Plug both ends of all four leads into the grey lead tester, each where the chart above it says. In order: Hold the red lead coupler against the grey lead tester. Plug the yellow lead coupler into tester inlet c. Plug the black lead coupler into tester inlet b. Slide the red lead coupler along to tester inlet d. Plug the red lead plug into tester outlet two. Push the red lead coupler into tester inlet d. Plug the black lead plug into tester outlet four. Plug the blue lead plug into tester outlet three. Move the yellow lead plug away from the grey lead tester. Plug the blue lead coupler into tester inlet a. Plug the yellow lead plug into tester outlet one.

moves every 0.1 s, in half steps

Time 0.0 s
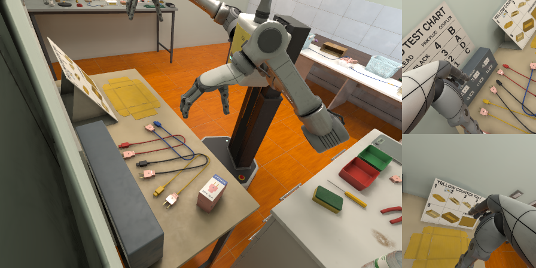C542 R451566489501600500402501480103t509490633i525612635m507613635r489613631e468540577 L518588371500600500598500520104t509510633i525388635m506387635r489387631e609592367

R502498504 L502498504
B501502505
B505508517
B509516532
B513524546
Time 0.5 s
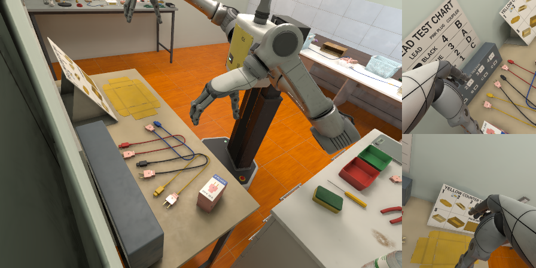C542 R452566475501600500404501474103t509490633i525612635m507613635r489613631e464540567 L526587362500600500596500526104t509510633i525388635m506387635r489387631e616592364

B515530557
B517534565
B518535569
B517535568
B516532563
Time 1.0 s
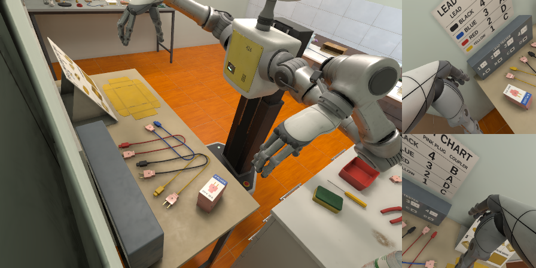C542 R464566421501600501413501451103t509490633i525612635m507613635r489613631e453540515 L564588330500600500587500549104t509510633i525388635m506387635r489387631e649592355

B514527554
B511521542
B507513526
hold
R498498510
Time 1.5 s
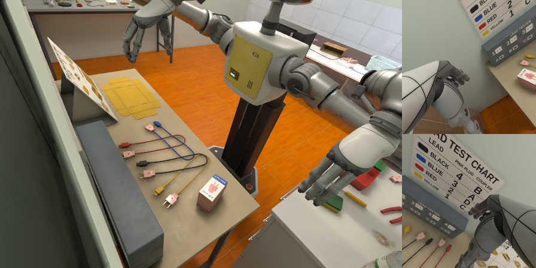C542 R473566399500600501419501442103t509490633i525612635m507613635r489613631e451540488 L582588320500600500581500558104t509510633i525388635m506387635r489387631e667592354

hold
hold
hold
L502500499
R500498504i498500500m499491500r500498500
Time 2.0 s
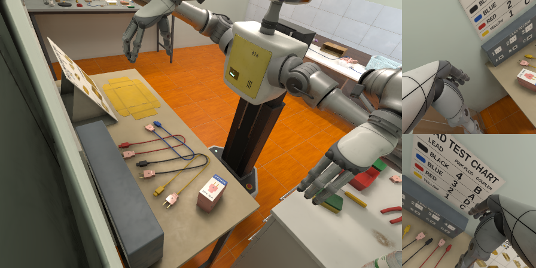C542 R473566399500600501419501442103t509490633i525612635m506612635r489613631e452540487 L582588320500600500581500558104t509510633i525388635m506387635r489387631e667592354

Ri496500500m499468493r499474500
Ri493500500m499444471r499442481
Ri494500499m501449453r500437454
Rm502470455r501462446
Ri498502499r502487464
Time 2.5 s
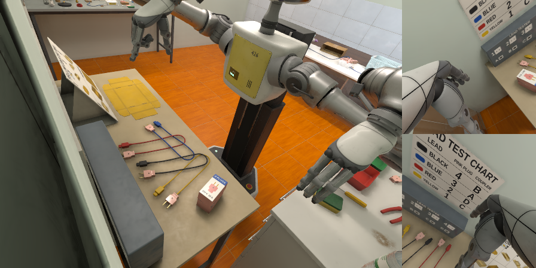C542 R473566400501600501419501442072t509490633i517608636m507548586r488544582e452540487 L582588320500600500581500558104t509510633i525388635m506387635r489387631e667592354

Rm500498490
Rm500499497r501500493
R500502504500498500500t501504501i500499500
R495514504503494501500t501507501i500495501e499496507
R491528504504486505500t502510501i500493500e496496515
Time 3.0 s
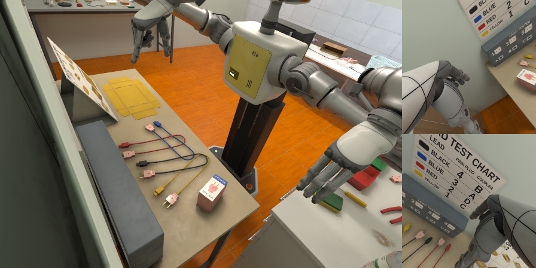C542 R472568400500600502421501439063t510495634i516603637m507547580r490544571e451540488 L582588320500600500581500558104t509510633i525388635m506387635r489387631e667592354

R486540504507478506500t502510500i500494499e489512516
R482554504508472508500t502509500
R480562504509468509500t502509500i500495499
R481568506509466511500t502510500i500493500
R484568507508466512500t502510500i500490500
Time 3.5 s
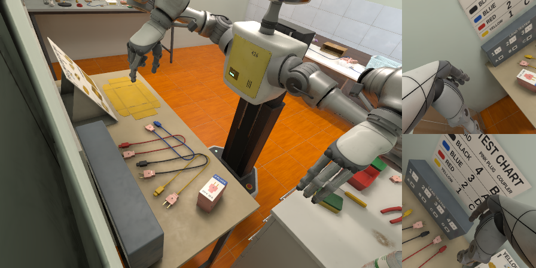C542 R466585401489599509441501419043t512511634i517593636m507547580r490544571e447547493 L582588320500600500581500558104t509510633i525388635m506387635r489387631e667592354

R484568509508466512500t502509500i500489500
R482570508508466512500t502509500i500489500
R479570507506466513500t500499500i500497500
R479570507504466514500t500510498i501489498m500500499r500500499
R481568506504466514500t500497500i500498500m500501500r499500500
